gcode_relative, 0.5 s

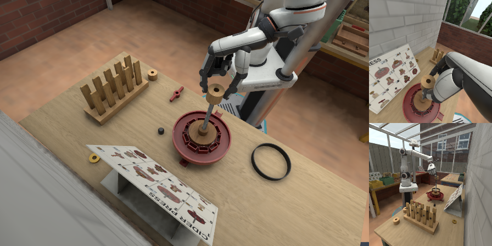R 425 398 347, 20 35 -91, 87 -50 0, 27, tips 21 32 177, 21 97 178, 9 64 89, -15 61 79, -31 60 72. Base. Camera 635 768 783, -17 -51 -84, -98 20 8

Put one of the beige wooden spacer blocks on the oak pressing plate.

G91 G1 X-1.6 Y-0.5 Z-9.9 A0.5 B-0.3 C0.0 S12.4
